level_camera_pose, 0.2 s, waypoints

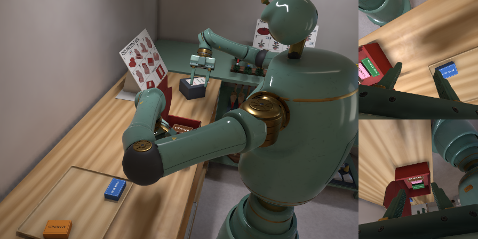R 121 596 1174, -15 82 -55, 97 1 -25, 55. L -60 648 733, 1 100 1, -79 1 -61, 69. Base. Camera 1597, 3 56 83, 100 -5 0
R530649543485582445597501475055 L485662433501600501421501439069 B500500500

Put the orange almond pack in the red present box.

R530649544 L471663423501600500434501425069
